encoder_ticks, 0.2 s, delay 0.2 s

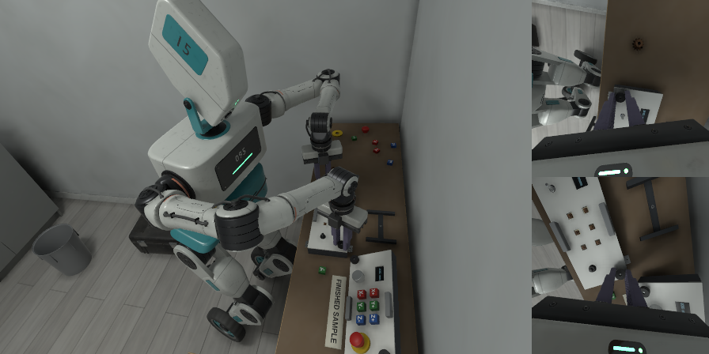R joints 108 6 -112 86 -70 72 -8, 445 19 53, 0 0 -100, 99 -15 0, 22. L joints 81 67 -79 142 -90 94 19, 286 236 53, 0 0 -100, 82 57 0, 22. Torso joints 246. Base. Camera 664 -516 868, -48 57 -67, 84 53 -16
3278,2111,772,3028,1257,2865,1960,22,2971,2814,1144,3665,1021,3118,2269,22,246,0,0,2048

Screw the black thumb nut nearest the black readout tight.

3333,2082,700,3024,1336,2813,2558,12,2978,2814,1138,3664,1024,3117,1637,13,245,0,0,2048
